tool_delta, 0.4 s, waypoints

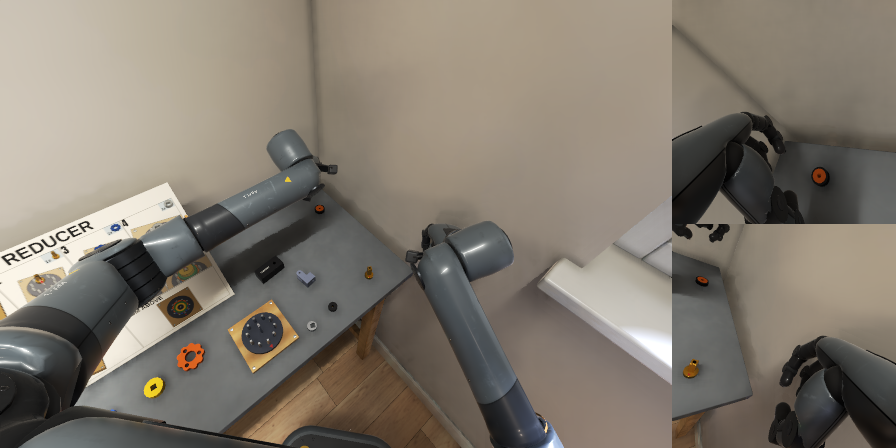R 205 545 349, 0 100 0, 14 0 99, 9, tips 18 29 107, 26 64 109, 6 44 75, -13 41 67. L -68 558 589, 0 100 -1, -10 -1 -100, 28, tips 18 -16 108, 27 -77 109, 6 -44 75, -13 -40 67. Base. Camera 671, 0 77 64, 100 0 0

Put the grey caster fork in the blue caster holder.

R500500500500500500499t500500500i501500500m500500500r500500500 L511476604501500500499t500500500i501500500m500500500r500500500 B500500500
